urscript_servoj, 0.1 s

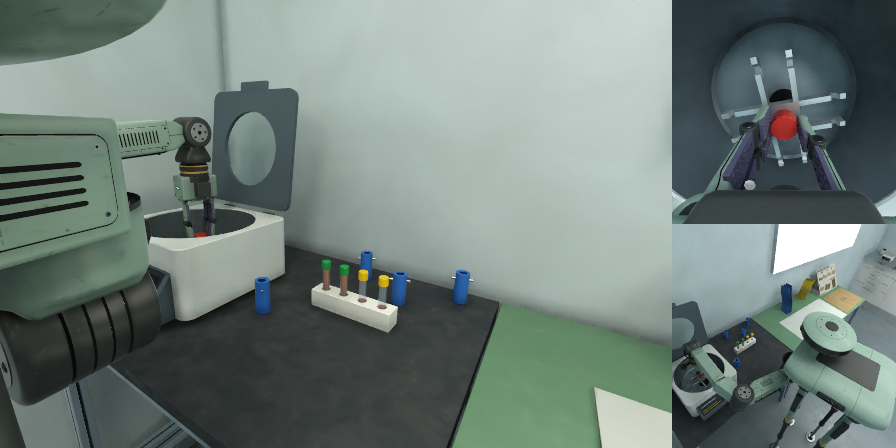R joints -81 107 84 92 73 96 -81, 670 290 125, 0 0 -100, -93 36 0, 32. Torso joints 616. Base. Camera 68 -323 385, 89 36 -27, 38 -92 2
servoj([-1.4156, 1.8714, 1.4578, 1.5997, 1.2673, 1.6698, -1.4222])
rq_move(187)
set_torso([0.616])
set_base([0.000, 0.000, 0.0000])

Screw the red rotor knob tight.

servoj([-1.4142, 1.8583, 1.4455, 1.5999, 1.2795, 1.6820, -1.2516])
rq_move(254)
